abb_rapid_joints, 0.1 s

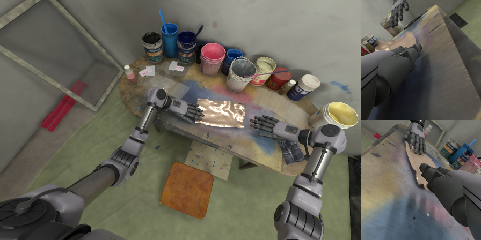R joints 39 16 65 63 -96 -76, 597 -258 525, 5 22 -97, 19 96 23, 29, tips 55 104 74, 30 143 97, 5 153 102, -20 145 97, -44 122 85. L joints 23 6 83 55 -88 -70, 546 155 469, 8 -25 -96, -24 93 -26, 29, tips 55 -104 74, 30 -143 97, 5 -153 102, -20 -145 98, -45 -123 84. Torso joints 106. Base. Camera 216 26 1198, 39 18 -91, 42 -91 0
T_ROB_R: MoveAbsJ [38.7,16.1,64.8,63.2,-95.9,-76.4], vmax, fine, tool0;
T_ROB_R: g_MoveTo 29.2;
T_ROB_R: Set_thumb [55.4,104.0,74.3];
T_ROB_R: Set_index [30.3,142.9,97.1];
T_ROB_R: Set_middle [5.0,153.5,102.2];
T_ROB_R: Set_ring [-20.1,144.9,97.3];
T_ROB_R: Set_little [-44.3,122.2,85.4];
T_ROB_L: MoveAbsJ [22.6,5.8,82.5,55.4,-88.0,-70.1], vmax, fine, tool0;
T_ROB_L: g_MoveTo 29.2;
T_ROB_L: Set_thumb [55.1,-103.8,74.2];
T_ROB_L: Set_index [30.3,-142.8,96.6];
T_ROB_L: Set_middle [5.0,-153.4,101.9];
T_ROB_L: Set_ring [-20.1,-144.9,97.6];
T_ROB_L: Set_little [-44.6,-123.4,84.0];
Set_torso [106.2];
Set_base [0.0,0.0,0.0];

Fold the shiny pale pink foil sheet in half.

T_ROB_R: MoveAbsJ [37.0,14.7,68.5,62.0,-95.2,-73.5], vmax, fine, tool0;
T_ROB_R: g_MoveTo 29.1;
T_ROB_R: Set_thumb [56.1,103.5,74.3];
T_ROB_R: Set_index [29.8,143.1,96.9];
T_ROB_R: Set_middle [5.0,153.8,102.1];
T_ROB_R: Set_ring [-19.9,144.9,97.3];
T_ROB_R: Set_little [-43.8,121.6,85.0];
T_ROB_L: MoveAbsJ [22.6,4.8,82.2,51.7,-89.2,-69.7], vmax, fine, tool0;
T_ROB_L: g_MoveTo 14.3;
T_ROB_L: Set_thumb [55.9,-103.3,74.1];
T_ROB_L: Set_index [30.2,-143.5,96.9];
T_ROB_L: Set_middle [5.0,-128.6,121.4];
T_ROB_L: Set_ring [-20.0,-144.2,98.3];
T_ROB_L: Set_little [-44.3,-124.1,83.7];
